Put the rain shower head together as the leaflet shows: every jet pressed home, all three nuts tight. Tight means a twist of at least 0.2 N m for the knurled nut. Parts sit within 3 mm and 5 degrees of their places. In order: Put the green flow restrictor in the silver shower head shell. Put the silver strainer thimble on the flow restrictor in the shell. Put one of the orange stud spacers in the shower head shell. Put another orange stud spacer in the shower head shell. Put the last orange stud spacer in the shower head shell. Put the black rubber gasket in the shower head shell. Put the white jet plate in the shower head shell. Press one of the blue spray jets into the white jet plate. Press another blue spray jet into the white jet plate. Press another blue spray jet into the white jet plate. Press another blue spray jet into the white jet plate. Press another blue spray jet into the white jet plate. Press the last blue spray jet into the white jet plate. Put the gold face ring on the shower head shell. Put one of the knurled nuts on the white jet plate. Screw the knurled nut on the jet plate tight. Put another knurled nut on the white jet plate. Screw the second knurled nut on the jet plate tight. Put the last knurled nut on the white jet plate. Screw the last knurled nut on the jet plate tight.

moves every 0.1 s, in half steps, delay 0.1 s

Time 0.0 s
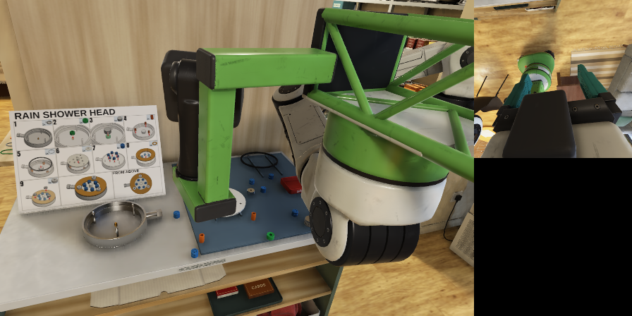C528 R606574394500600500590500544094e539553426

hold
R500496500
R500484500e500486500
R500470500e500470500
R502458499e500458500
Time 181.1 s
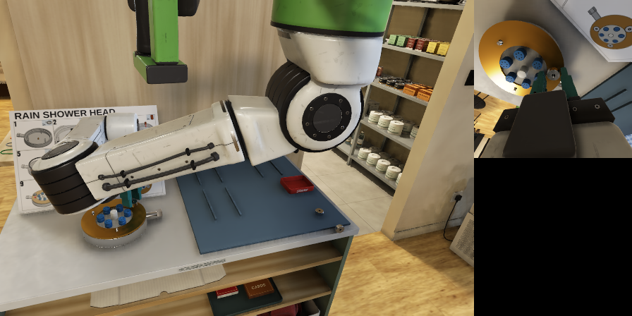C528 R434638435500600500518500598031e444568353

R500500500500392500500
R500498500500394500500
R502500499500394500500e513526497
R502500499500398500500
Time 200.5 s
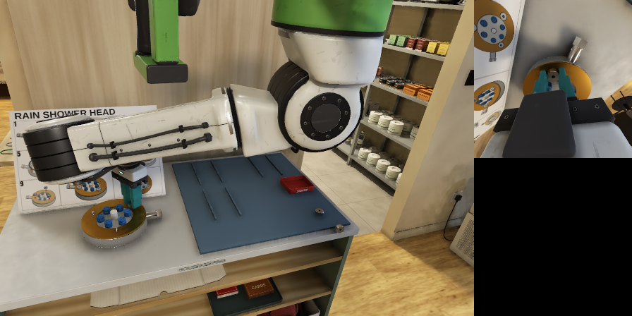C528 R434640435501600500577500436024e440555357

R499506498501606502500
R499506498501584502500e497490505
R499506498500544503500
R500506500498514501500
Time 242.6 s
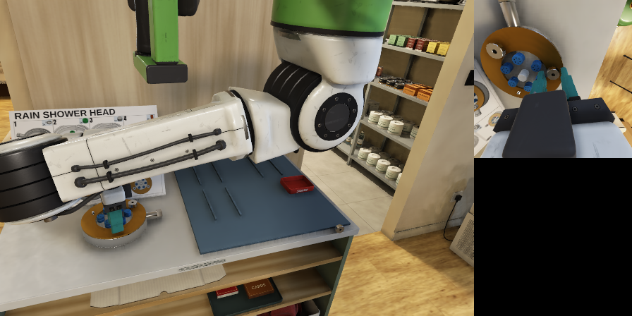C528 R431638408501600500567499426031e444554331

R502500499498394501500
R501500502498394501500
R500500500500394500500e509524495
R500500500500394500500
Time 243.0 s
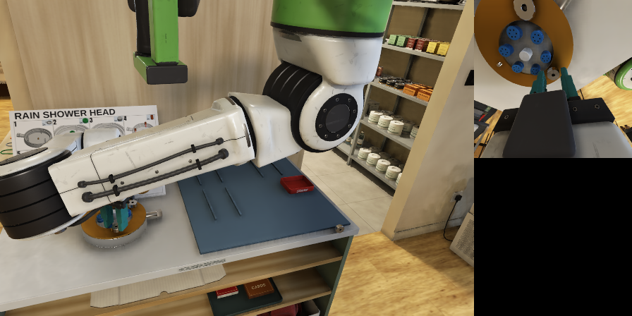C528 R431638408500600500599500485031e445557330

R502500499500394500500
R500500500500394500500e510524496
R500498500500394500500
R500498500500394500500
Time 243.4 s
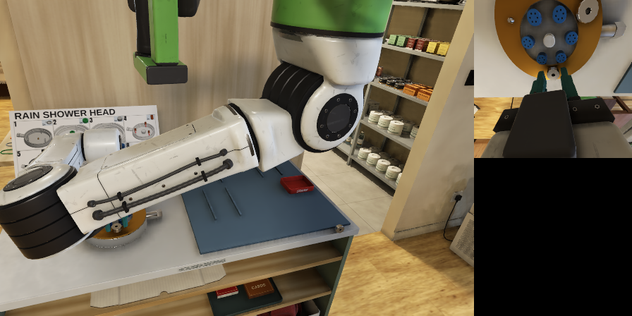C528 R431638408500600500575500566031e448564329

R500500500500394500500e513528499
R500500500499394498500
R500500500499394498500
R500500500500394500500e516532500
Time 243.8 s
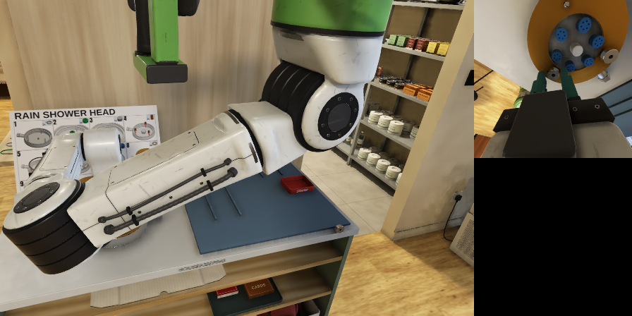C528 R431638408501600500516500599031e450569328

R500500500498394501500
R502500499498394501500
R503500500500394500500e520534501
R500504500500408500500
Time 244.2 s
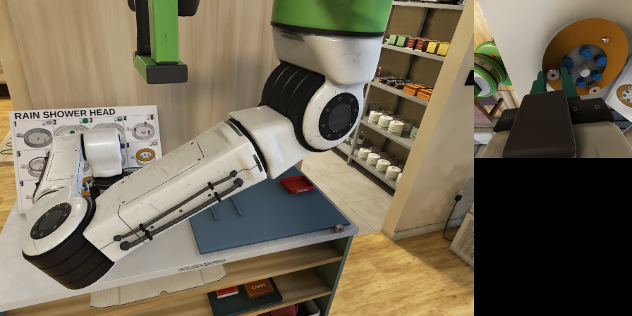C528 R431638408500600500434500575031e455578329

R500510500500436500500
R500512500500464500500
R500506500
hold
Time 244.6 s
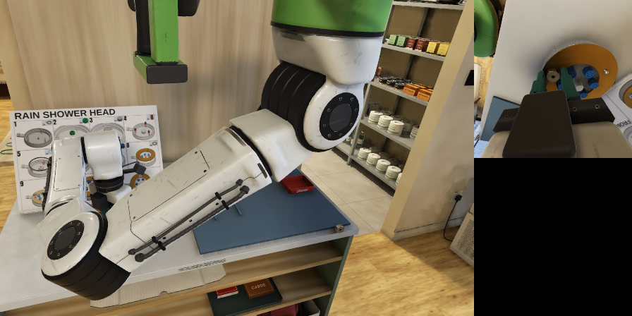C528 R431640408501600500409501542031e457582330

R500500500500500500500
hold
R501500502500500500484
hold
hold
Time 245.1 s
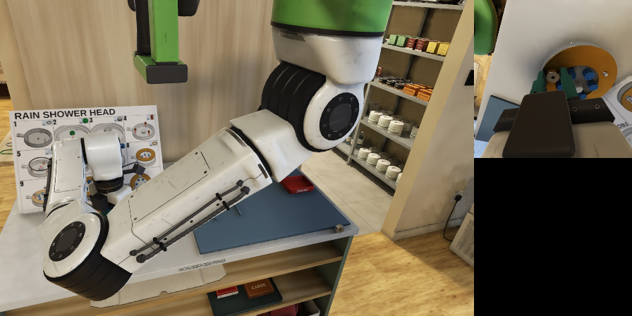C528 R431640408501600500409501542031e457582330

hold
hold
hold
R500500500500524500500
R500500500501568502500e483472496
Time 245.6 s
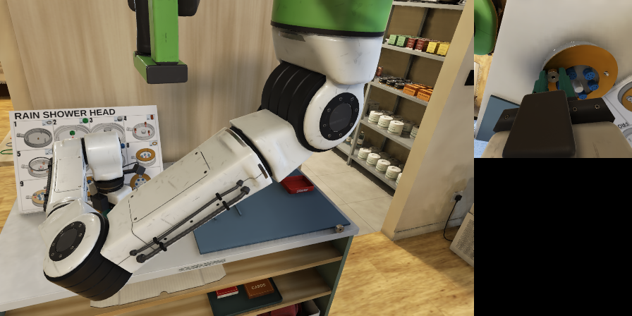C528 R431640408501600500410501544025e457582330

R500502500501598502500
R500502500501608502500
R500504500501610502500e479464497
R500504500501612502500
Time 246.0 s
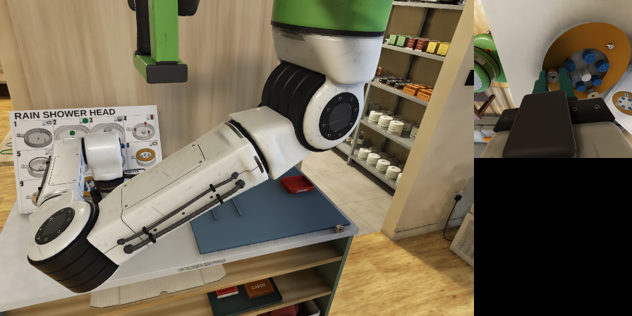C528 R431640408501600500460500591025e452574329

R500504500501610502500
R500504500500610500500e483466502
R500504500500610500500
R500504500500612500500
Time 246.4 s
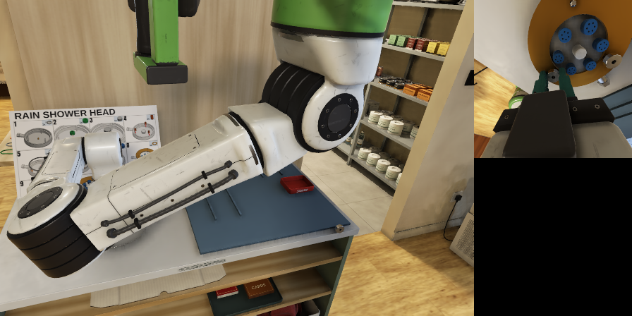C528 R431640408501600500529500596025e449568329

R500504500500612500500e487470503
R500504500500610500500
R500504500502610499500e488472505
R500504500502610499500
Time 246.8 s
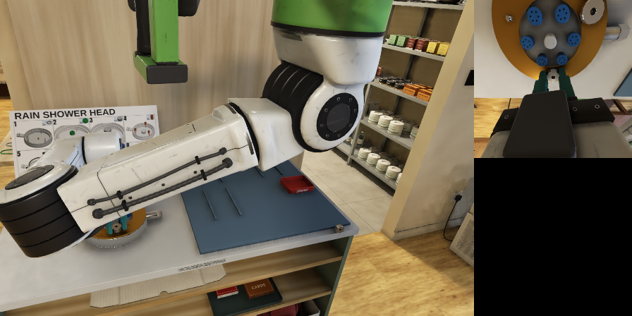C528 R431640408500600500594500535025e446560330

R500504500501610502500
R500504500501610502500e491476505
R500504500500612500500
R500504500500612500500
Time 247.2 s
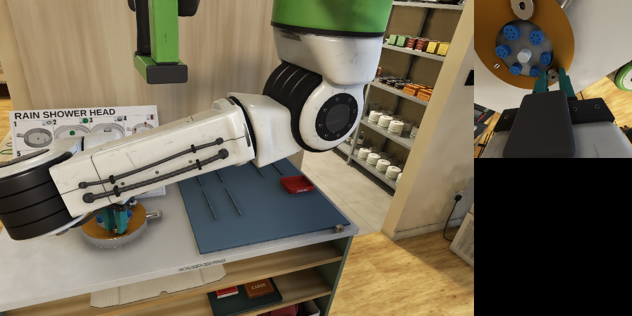C528 R431640408500600500590499456025e444555331

R500504500500610500500e492480507
R500504500500610500500
R500504500500588500500
R500504500502546499500
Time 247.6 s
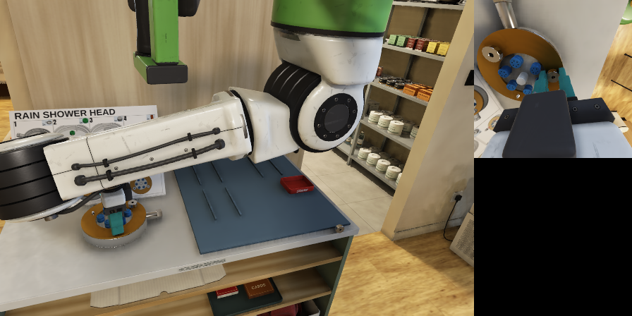C528 R431640408500600500540499409025e442552332

hold
hold
hold
R500502500501528502500e497492505
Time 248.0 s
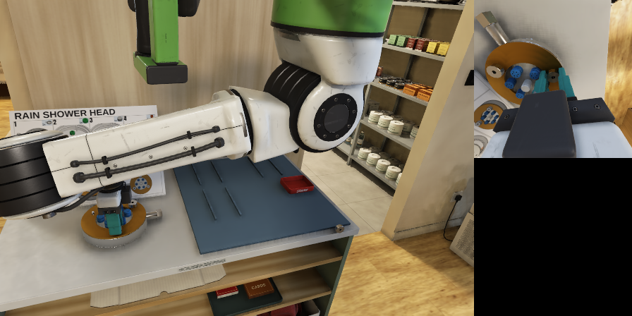C528 R431641408501600500521500402024e442551332

R500502500501554502500
R500502500500542500500
hold
hold
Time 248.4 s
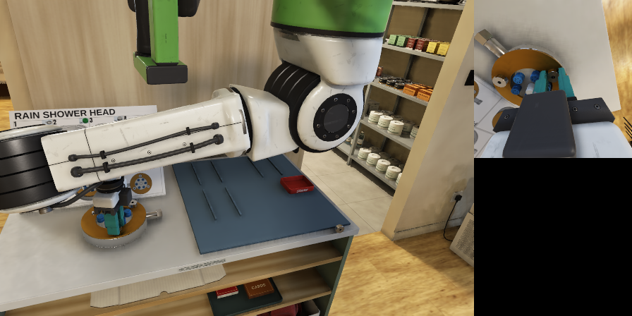C528 R431641408501600500496500400023e442549333

R500502500500502500490
R501502502500502500514
R501502502500502500504
hold
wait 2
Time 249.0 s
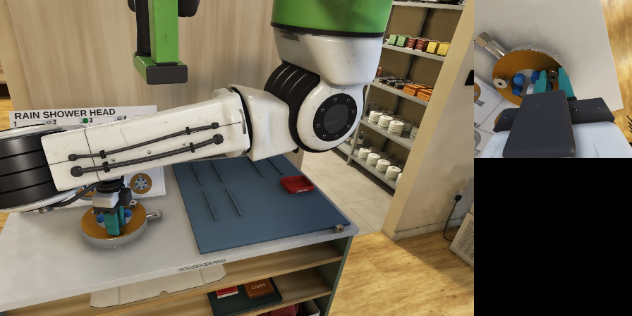C528 R431641408501600500495500400029e442550333

R502500499
R502494499
R502470499
R510448502
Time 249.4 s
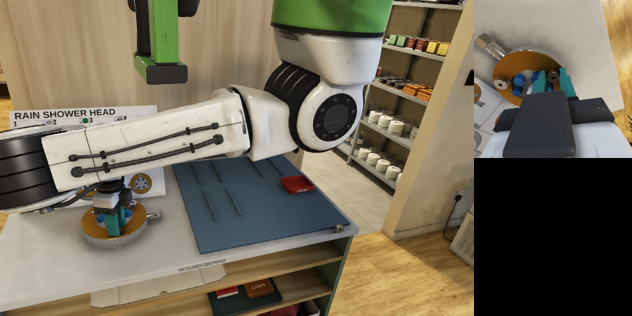C528 R431640408501600500494500400027e442548332

R545452509500502503500
R581470517500506503500
R599484522500514506500
R602492523501520510500
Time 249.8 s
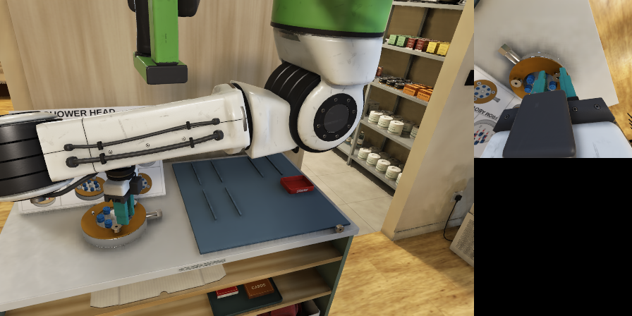C528 R443632411499600500491500400027e441545334

R603498521502526511500
R603500521502528511500
R603500521503528513500
R603498521503528513500
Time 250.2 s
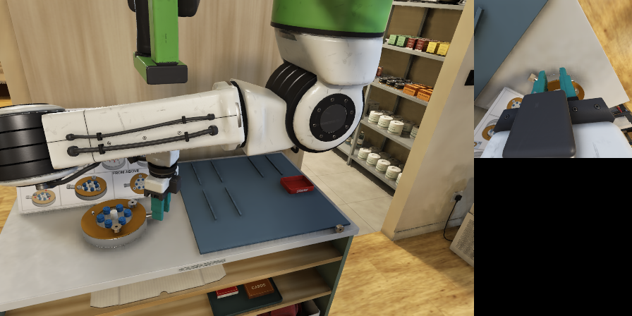C528 R465631416490599503473500404027e439546344

R605498520505530512500
R605500520505530512500
R605500517505528512500e508540594
R607498516506528510500
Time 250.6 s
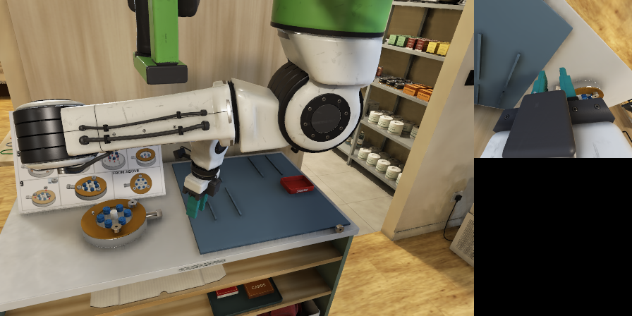C528 R484631420483598509455500411027e438549358

R605498514508530512500
R605498514508530512500
R607498513509528511500
R608498512511528509500
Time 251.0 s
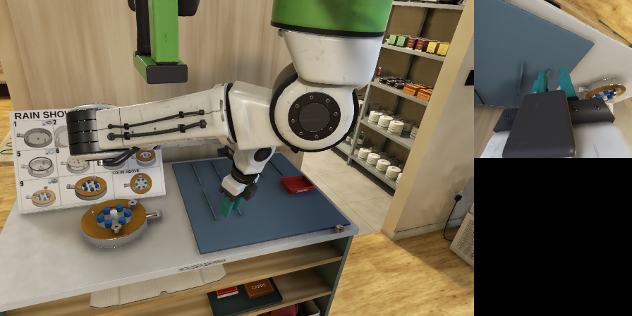C528 R509631423477595519435500424027e447562388

R607498510511528509500e581540626
R609500509509528508500e599510647
R609500506509530508500e621480660
R609498506511530509500e641470653
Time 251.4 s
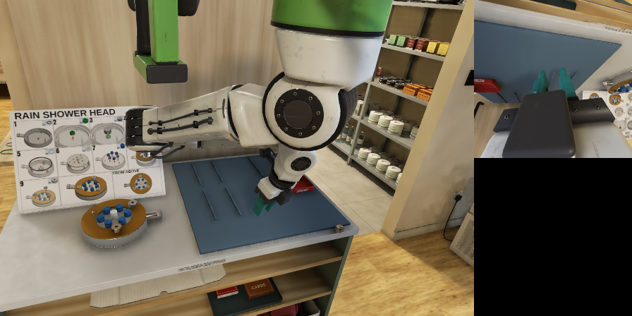C528 R532630426476592531421500439027e467565419

R609496506512528508500e658466633
R612498503511528506500e669462612
R610498502512530505500e678452592
R612498501512530505500e680452566
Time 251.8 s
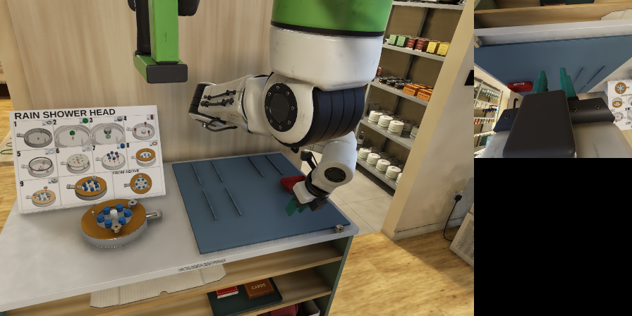C528 R555630427479587544410500457027e503557444

R612502498511528504500e659474536
R609508498511526504500
R599522498508520501500
R587536499506514500500
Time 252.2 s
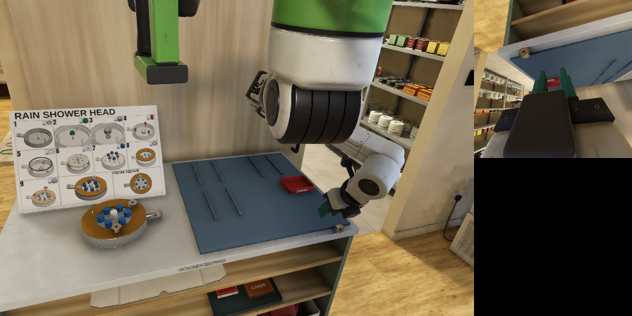C528 R576631427485583554403500474027e527554448

R557544498
R530542498
R510526499
hold
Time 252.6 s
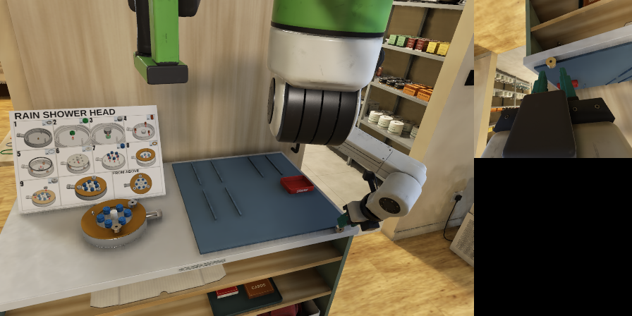C528 R589640427488581557402500480027e540561446

R499500498
hold
hold
hold
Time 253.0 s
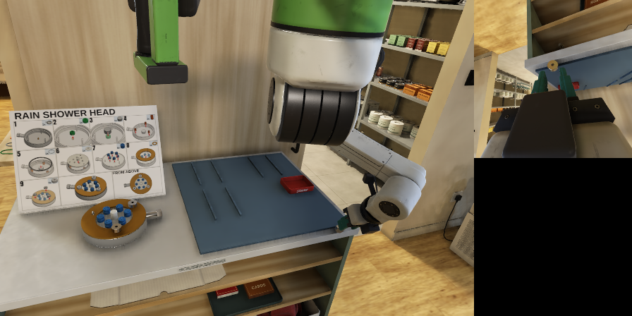C528 R589640427488582557402500480027e540561446

hold
hold
R499498498
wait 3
R500500500500502500515
hold
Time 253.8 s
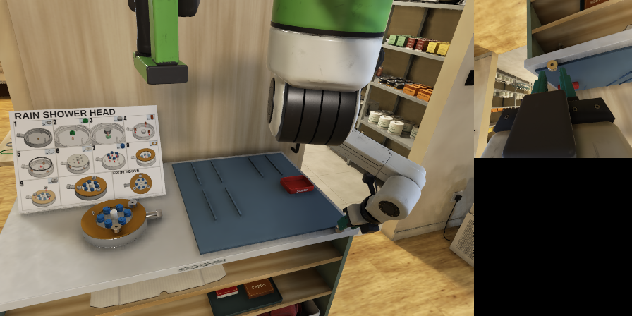C528 R589640426489582557402500481027e539561446

hold
hold
hold
hold
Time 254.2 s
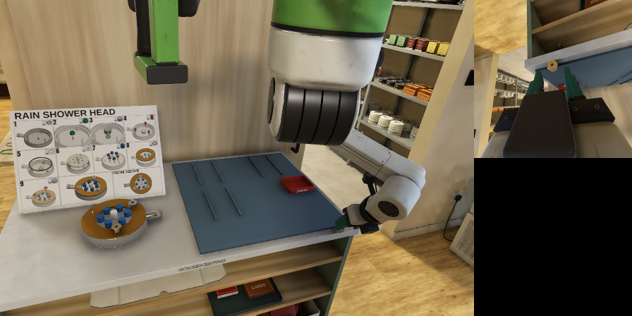C528 R589640426489582557402500481042e539561446

R498510507
R496528520500502500500
R497538527
R498536525500502500500
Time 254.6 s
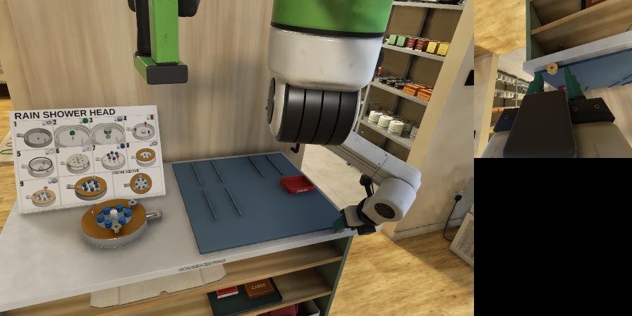C528 R589645430489581557402500482042e538562446

R498524515
R498510507
hold
hold
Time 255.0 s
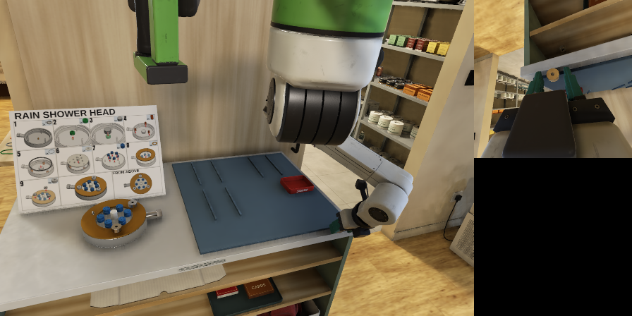C528 R588649432490582557402500482042e537563445

R500498500500500500478
hold
hold
hold
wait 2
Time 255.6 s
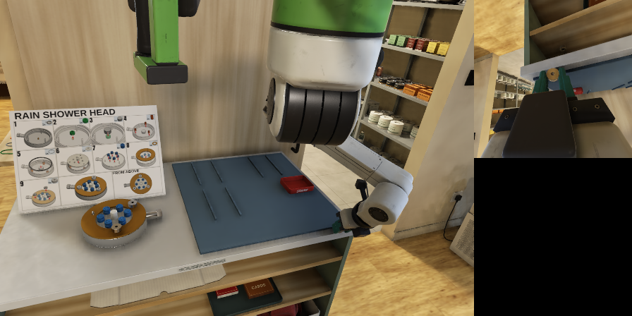C528 R588648432490582557402500482024e537563445

R500496500
R500478503496500498500
R498462504487500498500
R497468508476500497500e457460514
R498484513469500495500
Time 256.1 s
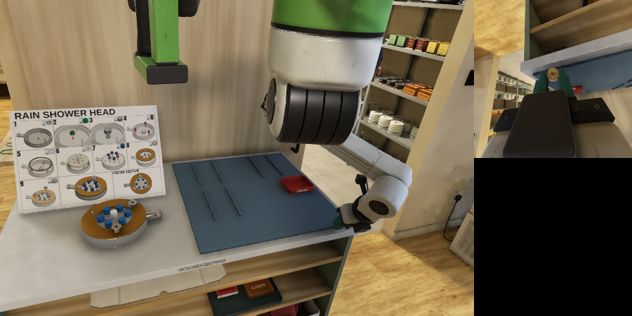C528 R588643433491585552402500482023e531557447

R499494517459500493500
R497498518452500491500
R496498520450500491500
R497498521450500491500
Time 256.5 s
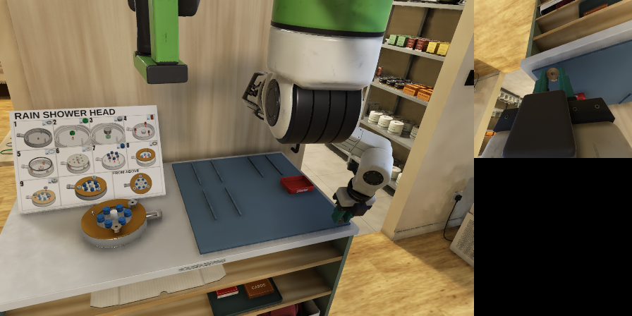C528 R587642436495597524402499482023e516554447

R497498521448500489500
R497498521450500488500
R496500520451500490500
R497500521450500491500
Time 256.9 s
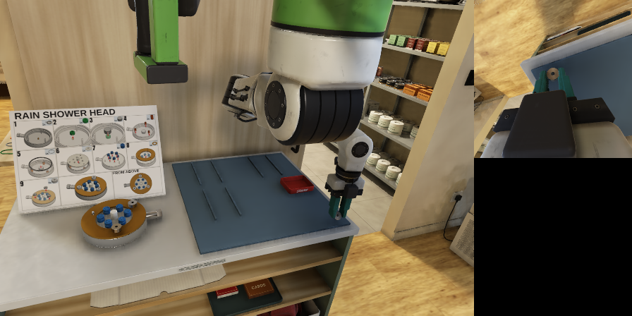C528 R587642441502599487402500482023e506559444

R497500521450500491500
R499498520451500490500
R497504518452500491500e529538491
R496510517454500493500e543536494
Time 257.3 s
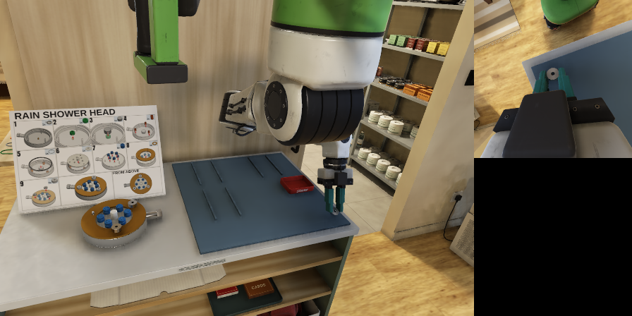C528 R586642445509587452402500482023e509568441

R498516513472500495500
R500522503490500498500
R500518500
R500512500
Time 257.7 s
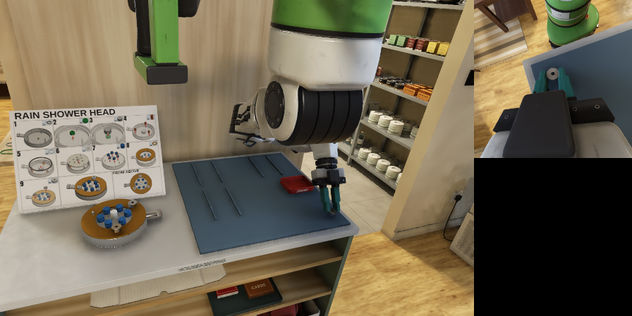C528 R586646447512577437402500482023e514573440

R500506500
hold
hold
R500500500500500500519
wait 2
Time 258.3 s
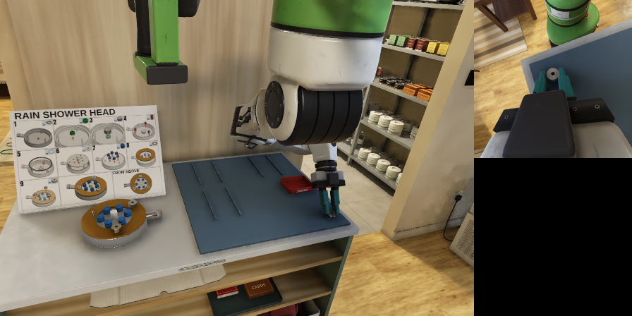C528 R586647447511577437402500482023e515573440

hold
hold
hold
R500498500503500500500
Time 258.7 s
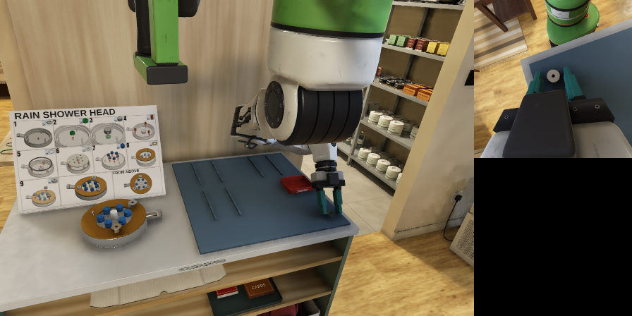C528 R586647447511577437402500482042e515573440

R500498500515500502500
R498498501528500505500
R498498501535500507500
R500498503538500507500e476460513
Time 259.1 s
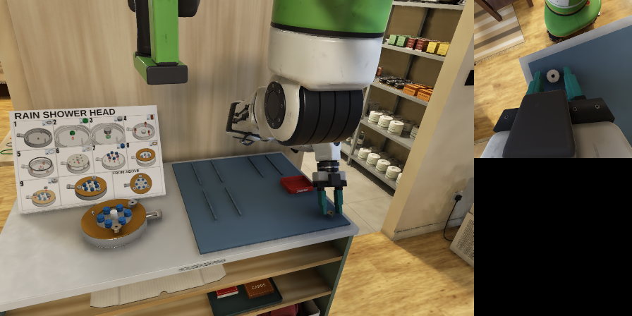C528 R585647447509587452402500482042e510569441

R500500500538500507500
R500500500535500507500
R498502501535500507500
R500502503538500507500
